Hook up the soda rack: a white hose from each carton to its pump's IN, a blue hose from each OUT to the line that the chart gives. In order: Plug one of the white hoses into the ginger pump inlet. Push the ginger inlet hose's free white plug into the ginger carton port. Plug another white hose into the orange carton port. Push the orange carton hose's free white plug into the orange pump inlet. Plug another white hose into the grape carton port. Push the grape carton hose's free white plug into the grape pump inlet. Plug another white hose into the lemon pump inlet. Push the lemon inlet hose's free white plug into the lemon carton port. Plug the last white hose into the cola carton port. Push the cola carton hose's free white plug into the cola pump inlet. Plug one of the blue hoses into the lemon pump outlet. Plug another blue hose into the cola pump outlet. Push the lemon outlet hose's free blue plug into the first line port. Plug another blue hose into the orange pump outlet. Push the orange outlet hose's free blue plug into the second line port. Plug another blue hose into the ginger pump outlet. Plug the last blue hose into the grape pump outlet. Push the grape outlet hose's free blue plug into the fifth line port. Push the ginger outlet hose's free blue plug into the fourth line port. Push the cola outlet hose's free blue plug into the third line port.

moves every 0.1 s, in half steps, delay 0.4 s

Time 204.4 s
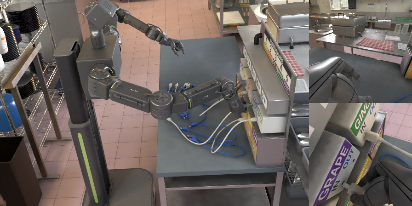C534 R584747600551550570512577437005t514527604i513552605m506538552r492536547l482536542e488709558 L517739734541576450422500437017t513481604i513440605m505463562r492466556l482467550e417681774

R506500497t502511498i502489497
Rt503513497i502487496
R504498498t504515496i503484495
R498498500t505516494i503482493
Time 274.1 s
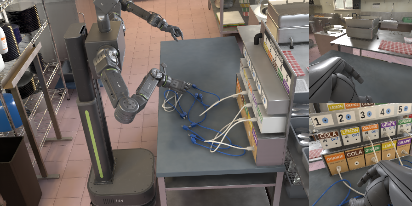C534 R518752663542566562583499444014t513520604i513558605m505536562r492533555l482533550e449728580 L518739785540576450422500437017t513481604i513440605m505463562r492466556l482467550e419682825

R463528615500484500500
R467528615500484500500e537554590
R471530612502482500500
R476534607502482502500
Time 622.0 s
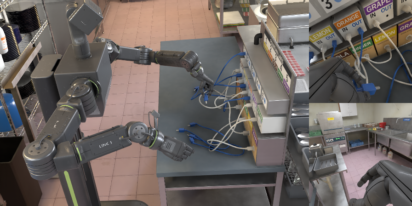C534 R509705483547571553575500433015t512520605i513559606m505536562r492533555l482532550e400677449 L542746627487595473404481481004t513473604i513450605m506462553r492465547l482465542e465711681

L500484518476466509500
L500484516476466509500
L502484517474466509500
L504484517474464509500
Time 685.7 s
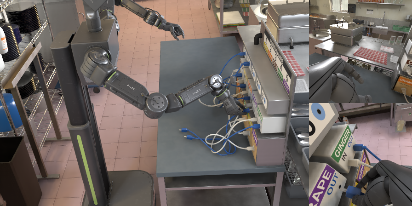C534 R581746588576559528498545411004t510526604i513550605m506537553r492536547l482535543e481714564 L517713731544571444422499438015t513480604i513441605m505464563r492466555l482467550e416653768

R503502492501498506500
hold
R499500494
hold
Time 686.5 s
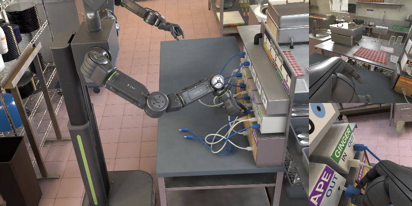C534 R582747587573561529497546411005t512526605i513549605m506537553r492536547l482535543e482713564 L517713731544571444422499438015t513480604i513441605m505464563r492466555l482467550e416653768

hold
hold
hold
hold
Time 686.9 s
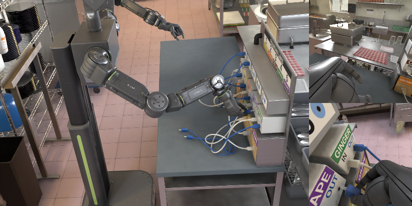C534 R582747587573561529497546411005t512526605i513549605m506537553r492536547l482535543e482713564 L517713731544571444422499438015t513480604i513441605m505464563r492466555l482467550e416652768

hold
hold
hold
hold
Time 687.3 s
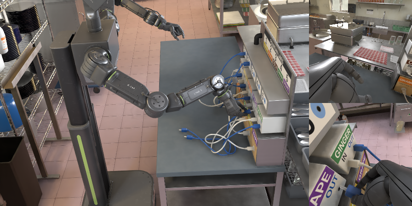C534 R582747587573561529497546411005t511526605i513549605m506537553r492536547l482535543e482713564 L517713731544571444422499438015t513480604i513441605m505464563r492466555l482467550e416652768

hold
hold
hold
hold
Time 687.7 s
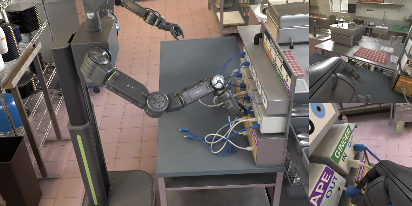C534 R582747587573561529497546411005t511526605i513549605m506537553r492536547l482535543e482713564 L517713731544571444422499438015t513480604i513441605m505464563r492466555l482467550e416652768

hold
hold
hold
hold
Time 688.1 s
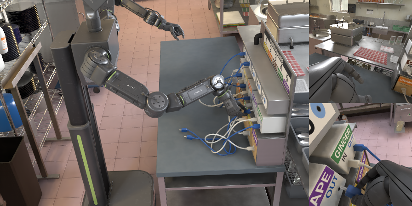C534 R582747587573561529497546411004t510526605i513549605m506537553r492536547l482535543e482713564 L517713731544571444422499438015t513480604i513441605m505464563r492466555l482467550e416652768

Rt506529487
hold
hold
hold
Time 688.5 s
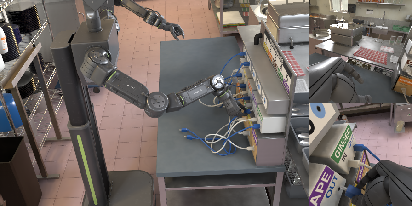C534 R582747587573561529497546411004t510526605i513549605m506537553r492536547l482535543e482713564 L517713731544571444422499438015t513480604i513441605m505464563r492466555l482467550e416652768

hold
hold
hold
hold
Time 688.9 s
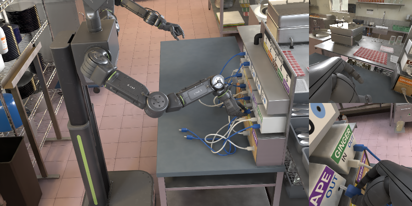C534 R582747587573561529497546411004t511526605i513549605m506537553r492536547l482535543e482713564 L517713731544571444422499438015t513480604i513441605m505464563r492466555l482467550e416652768

hold
hold
hold
hold
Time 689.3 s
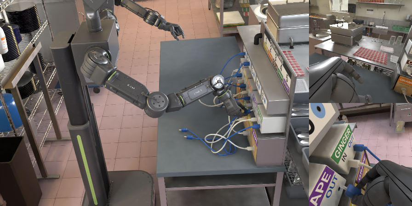C534 R582747587573561529497546411004t511526605i513549605m506537553r492536547l482535543e482713564 L517713731544571444422499438015t513480604i513441605m505464563r492466555l482467550e416652768

hold
hold
hold
hold
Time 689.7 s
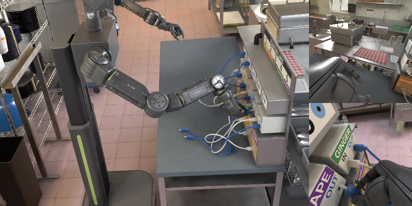C534 R582747587573561529497546411004t511526605i513549605m506537553r492536547l482535543e482713564 L517713731544571444422499438015t513480604i513441605m505464563r492466555l482467550e416652768

hold
hold
hold
hold
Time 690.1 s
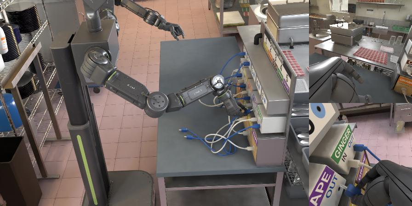C534 R582747587573561529497546411004t511526605i513549605m506537553r492536547l482535543e482713564 L517713731544571444422499438015t513480604i513441605m505464563r492466555l482467550e416652768

hold
hold
hold
hold
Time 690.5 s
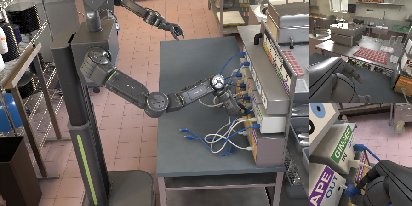C534 R582747587573561529497546411004t511526605i513549605m506537553r492536547l482535543e482713564 L517713731544571444422499438015t513480604i513441605m505464563r492466555l482467550e416652768

hold
hold
hold
hold
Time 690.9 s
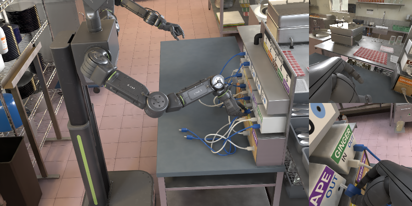C534 R582747587573561529497546411004t511526605i513549605m506537553r492536547l482535543e482713564 L517713731544571444422499438015t513480604i513441605m505464563r492466555l482467550e416652768

hold
hold
hold
hold
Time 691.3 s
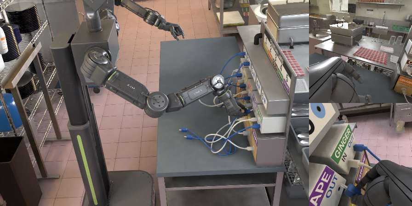C534 R582747587573561529497546411004t511526605i513549605m506537553r492536547l482535543e482713564 L517713731544571444422499438015t513480604i513441605m505464563r492466555l482467550e416652768

hold
hold
hold
R500502500501496508500
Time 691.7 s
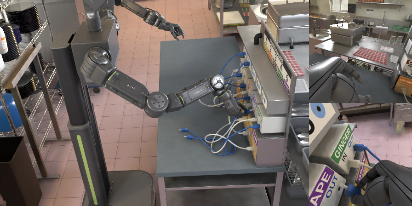C534 R582747587573561529497546411004t511526605i513549605m506537553r492536547l482535543e482713564 L517713731544571444422499438015t513480604i513441605m505464563r492466555l482467550e416652768

R502504500500492516500
R504506500500488522500
R504508502501488524500e522472518
R504508502501488524500
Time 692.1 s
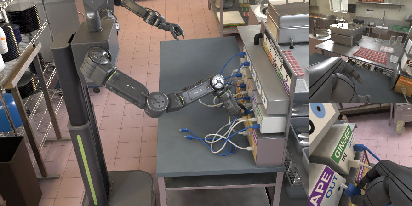C534 R582747587573561529497546411004t511526605i513549605m506537553r492536547l482535543e482713564 L517713731544571444422499438015t513480604i513441605m505464563r492466555l482467550e416652768

R504508502500488522500
R502504502502490516500
R500502500501494510500
R498500498
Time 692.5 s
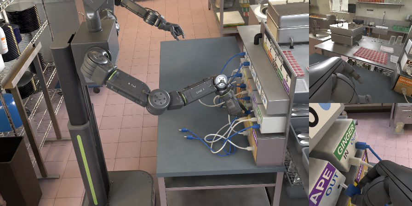C534 R582748587565568533497545411004t512526605i513549605m506537553r492536547l482535543e484710566 L517713731544571444422499438015t513480604i513441605m505464563r492466555l482467550e416653768

Rt503528487i505473486
hold
hold
hold
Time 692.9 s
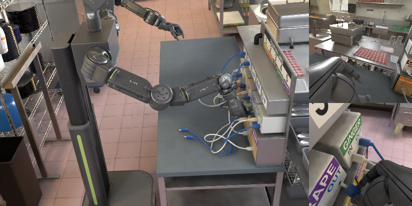C534 R583749588556574536498546411004t512526605i513549605m506537553r492536547l482535543e487707569 L517713731544571444422499438015t513480604i513441605m505464563r492466555l482467550e416653768

hold
hold
Rt507528488
hold
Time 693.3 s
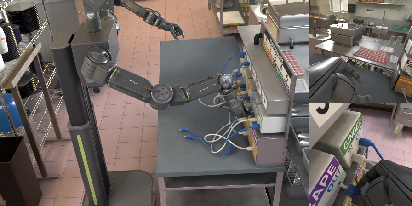C534 R583749588556575537498545411004t510527604i514550605m506537553r492536547l482535543e487707569 L517713731544571444422499438015t513480604i513441605m505464563r492466555l482467550e416653768

hold
hold
hold
hold
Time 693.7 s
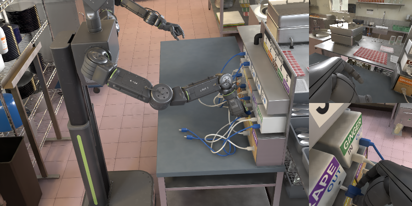C534 R583749588556575537498545411004t509527604i514550605m506537553r492536547l482535543e487707569 L517713731544571444422499438015t513480604i513441605m505464563r492466555l482467550e416653768

hold
Rt508528488
hold
R497502494
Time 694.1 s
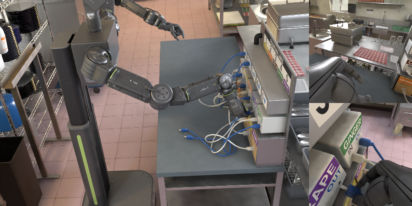C534 R583749588556575537498545411004t509527604i514550605m506537553r492536547l482535543e487707569 L517713731544571444422499438015t513480604i513441605m505464563r492466555l482467550e416653768

R497504492
R499504492
R501502494
R504500496
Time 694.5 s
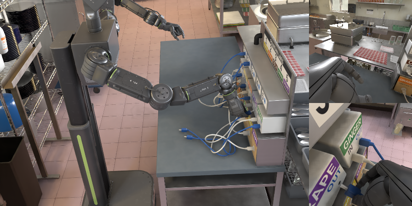C534 R583749588556575537498545411004t510527604i514550605m506537553r492536547l482535543e487707569 L517713731544571444422499438015t513480604i513441605m505464563r492466555l482467550e416653768

R504500498
R504498500
R504498498
R504498498
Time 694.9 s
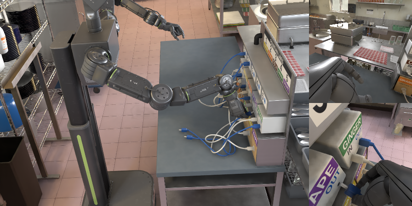C534 R583750587556575537498546411004t511527604i514550605m506537553r492536547l482535543e487707569 L517713731544571444422499438015t513480604i513441605m505464563r492466555l482467550e416653768

R504498496t507528487
hold
hold
hold
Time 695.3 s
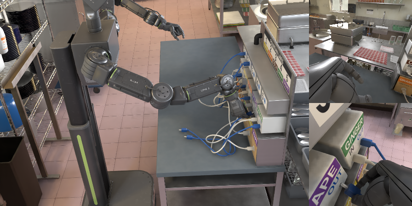C534 R584750587556575537498545411004t511527604i514550605m506537553r492536547l482535543e488706571 L517713731544571444422499438015t513480604i513441605m505464563r492466555l482467550e416653768

Rt509528487
hold
hold
hold
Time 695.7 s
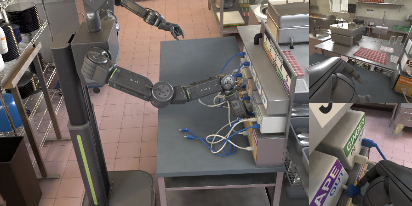C534 R585750587556575537498545411004t510527604i514549605m506537553r492536547l482535543e488706571 L517713731544571444422499438015t513480604i513441605m505464563r492466555l482467550e416653768

hold
hold
hold
R500496498501502506500
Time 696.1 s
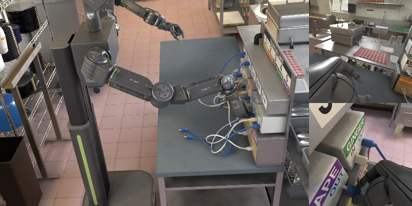C534 R585750587556575537498545411004t510527604i514549605m506537553r492536547l482535543e488706571 L517713731544571444422499438015t513480604i513441605m505464563r492466555l482467550e416653768

R500494498501502512500
R500492498502502518500
R498490498502502520500
R500490498500502520500t510528487i504474486
